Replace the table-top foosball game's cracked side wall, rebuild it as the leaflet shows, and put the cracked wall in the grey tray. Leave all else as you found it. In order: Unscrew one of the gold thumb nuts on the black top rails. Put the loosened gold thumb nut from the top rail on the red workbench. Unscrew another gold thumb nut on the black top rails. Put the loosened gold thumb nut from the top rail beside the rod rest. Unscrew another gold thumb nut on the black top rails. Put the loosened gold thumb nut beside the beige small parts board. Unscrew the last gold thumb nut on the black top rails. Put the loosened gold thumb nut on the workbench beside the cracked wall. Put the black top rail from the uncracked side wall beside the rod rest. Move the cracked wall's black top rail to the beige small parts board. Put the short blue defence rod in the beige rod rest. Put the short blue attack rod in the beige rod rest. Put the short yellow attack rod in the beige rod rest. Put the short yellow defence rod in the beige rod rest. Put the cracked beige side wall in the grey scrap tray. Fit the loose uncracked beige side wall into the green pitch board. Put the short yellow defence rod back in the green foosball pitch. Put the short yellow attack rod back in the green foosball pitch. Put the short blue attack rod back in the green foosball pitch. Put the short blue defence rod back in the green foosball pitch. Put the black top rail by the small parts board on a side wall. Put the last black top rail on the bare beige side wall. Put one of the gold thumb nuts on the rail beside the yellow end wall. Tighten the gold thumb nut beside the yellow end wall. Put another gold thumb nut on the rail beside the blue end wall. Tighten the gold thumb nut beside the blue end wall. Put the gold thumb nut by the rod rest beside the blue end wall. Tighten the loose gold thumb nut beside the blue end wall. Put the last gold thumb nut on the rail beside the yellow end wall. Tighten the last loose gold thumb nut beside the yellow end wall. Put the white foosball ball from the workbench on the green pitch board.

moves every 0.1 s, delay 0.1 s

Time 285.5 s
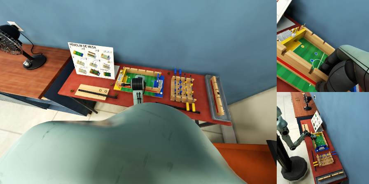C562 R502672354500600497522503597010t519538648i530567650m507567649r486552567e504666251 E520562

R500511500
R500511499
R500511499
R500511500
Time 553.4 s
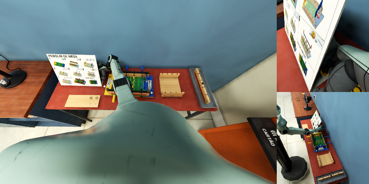C562 R409695388476573436440540569030t519522648i520590650m508552590r487548580e475625323 E510562

Ri498506501
hold
R502502504500501497500i498507501
R503501507501503496500
R503501509502503496500
R502502509502503496500i498506500
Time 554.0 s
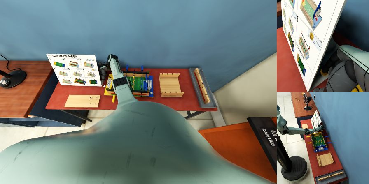C562 R410694390476575438443541571030t519522648i519591650m508552590r487548580e475624323 E510562

R502502510502504496500
R502502510502504496500
R503502510502504496500
R502502510502504497500
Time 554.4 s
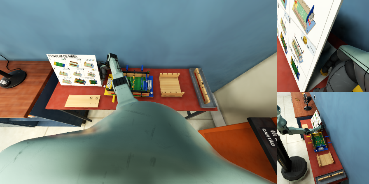C562 R410694394477578442448541575031t519522648i519591650m508552590r487548580e474623324 E510562

R502502510503504497500
R501502509503504498500
R500503509503504498500
R500503510503504498500i499505499
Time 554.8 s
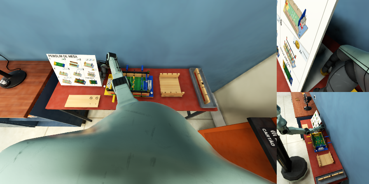C562 R411694398476580446453540579031t519522648i519591650m508552590r487548580e474623323 E510562

R500504510503504499500
R500504510503504499500
R500503509503504499500
R500502508502503500500
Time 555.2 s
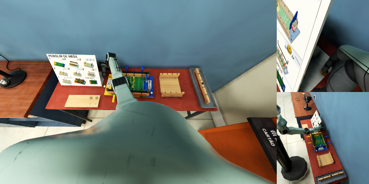C562 R411694403474584452459536584030t519522648i519590649m508552590r487548580e473623323 E510562

R500497505501502500500i498505501
R500492503501500499500i499505501
R500491503503497499500i500500501
R499491504505494499500i501496500
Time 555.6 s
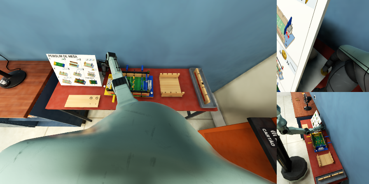C562 R411692405474585454460534585033t519522648i518596650m508552590r487548580e474623323 E510562

R499492506508490498500i501495500
R499492508510487498500
R500493508511486498500
R500493508511486497500
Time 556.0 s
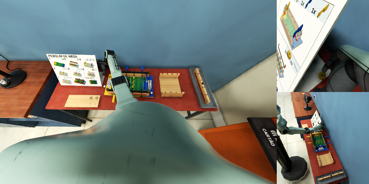C562 R411689408482590461449526582031t519522648i519592650m508552590r487548580e473621324 E510562

R500491508511486497500
R500491508511486497500
R500492507511486498500
R500492508511485498500
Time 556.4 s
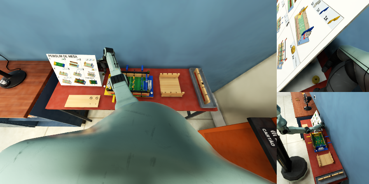C562 R410685413494597476431514571031t519522648i519591650m508552590r487548580e472619326 E510562

R500493508511486497500
R500492508511486497500
R500493507510487498500
R501494506509489498500
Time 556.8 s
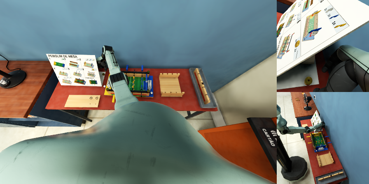C562 R410681417502600492417506556031t519522648i519591650m508552590r487548580e471616327 E510562

R501497504506492499500
R500498502504495499500
hold
R500500500500499500500
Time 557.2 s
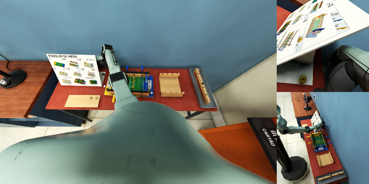C562 R410679418504600501412503547031t519522648i519591650m508552590r487548580e471617327 E510562

hold
hold
hold
Rt500496501i501505501m500501504
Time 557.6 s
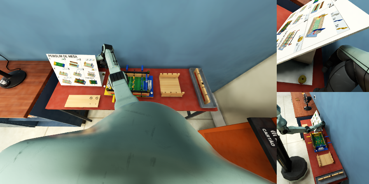C562 R410679418504600501411503546031t519522648i519591650m508552590r487548580e471616327 E510562

Rt500486502i503514502m499504523
Rt501479502i507525501m498528549
Rt501473499i507524499m500564553
Rt500479497i507515498m501561535
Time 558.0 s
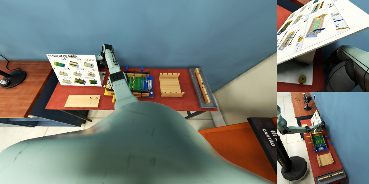C562 R410679418504600501411503546077t520500650i525615652m506578639r487548580e471616327 E510562

Rt500487497i505510498m502541511
Rm501519500
Rm501510499
hold
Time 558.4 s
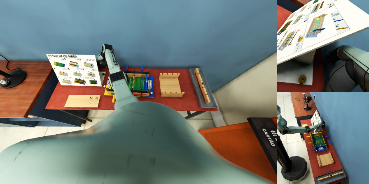C562 R410679418504600501411503546115t520488648i530625649m508622650r487548580e471616327 E510562

Rm500502500
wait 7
R500505500t500508501i500495501m500496500
R500509499t500511501i500491501m500493500
R499511498t500513501i500489500m500490500
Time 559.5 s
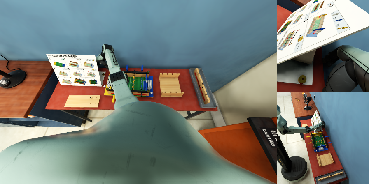C562 R410681418504600501411503546112t520492648i530622650m508623650r487548580e471616327 E510562

R498511498t499511500i500490499m500489500
R497510497t499511500i500490500m500489500
R497508495t500511500i500490500m500489500
R497508493t500511500i500489500m500489500
